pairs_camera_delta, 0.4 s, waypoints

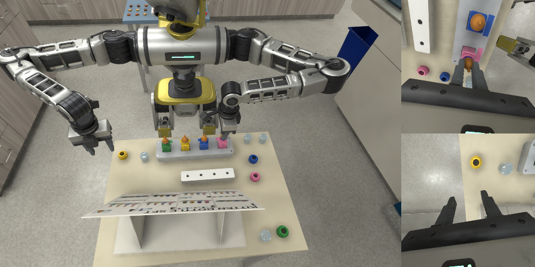R -334 54 731, -2 59 81, 96 -20 17, 52. L 90 3 826, -2 59 81, -9 -80 59, 16. Base. Camera 1614, 2 -59 -81

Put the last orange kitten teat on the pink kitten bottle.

L: position x=+0 y=+4 z=+5 rotation rx=+0.0 ry=+0.3 rz=+0.1 grip=-7 | base forward=+0 left=+0 turn_left=+0.0
